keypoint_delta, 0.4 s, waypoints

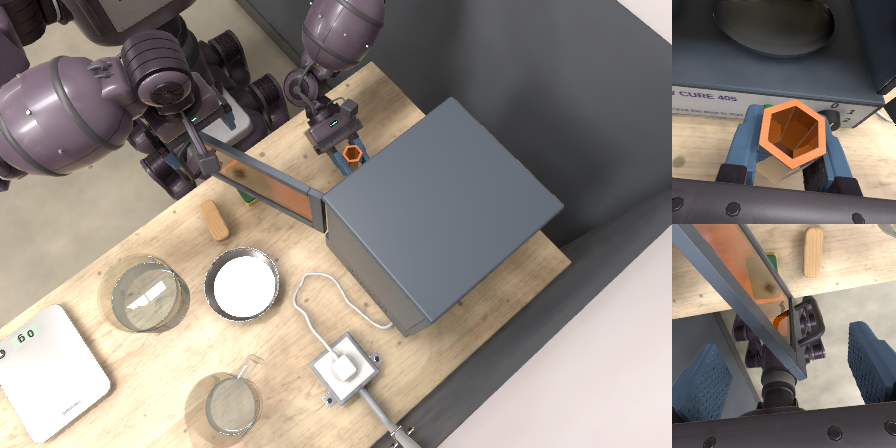R -217 671 351, 0 100 0, -77 0 -64, 94. L 31 872 398, 54 43 -73, -81 1 -59, 33. Camera 997, 0 95 30, 100 0 0

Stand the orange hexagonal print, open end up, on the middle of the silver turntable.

R500500500501501500501501500 L504492499520501511501501503
